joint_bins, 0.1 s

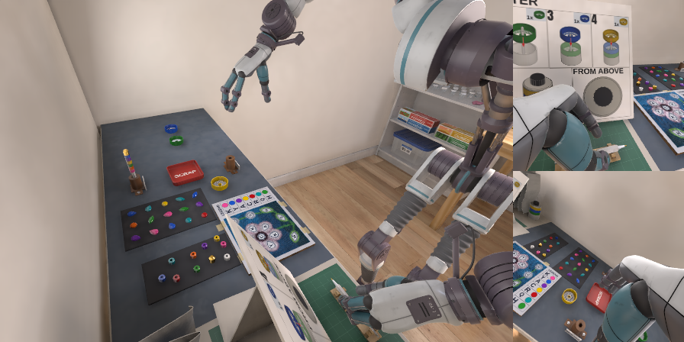R joints 30 146 -38 134 29 -1 101, 484 -497 261, 0 0 -100, 100 0 0, 119, tips 21 -13 152, 30 130 154, 6 130 155. L joints 39 42 -29 129 42 -62 54, 578 63 49, -7 -57 -82, -99 11 0, 12, tips 22 -35 153, 23 -81 155, 8 -54 93. Torso joints 437. Base. Camera 903 159 557, -46 -66 -59, -83 55 3

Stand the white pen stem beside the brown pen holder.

128 128 128 128 128 128 128 255 128 128 128 128 128 128 128 128 128 127 127 127 126 127 130 127 27 128 128 128 128 128 128 128 128 128 128 128 128 128
